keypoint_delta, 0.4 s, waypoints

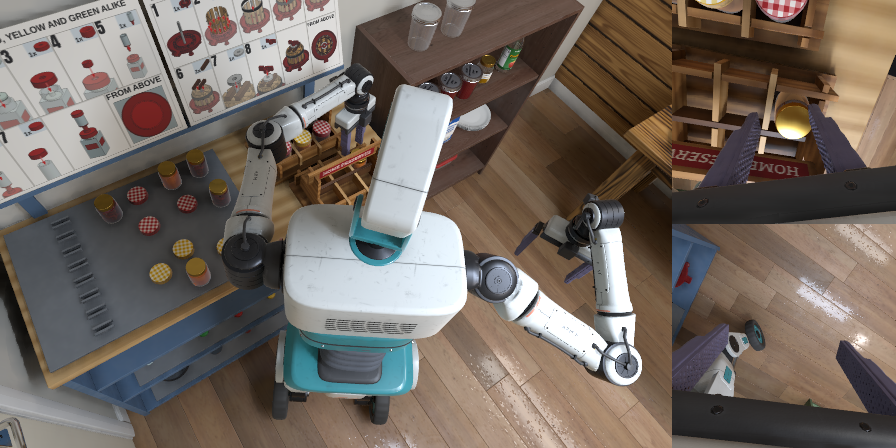R 620 1047 476, 0 100 0, 84 0 -54, 128. L 134 1101 872, 5 100 -4, 62 0 78, 57. Base. Camera 2054, 7 88 48, 100 -8 0

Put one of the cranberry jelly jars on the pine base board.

R499500500 L364480448506500498482500508
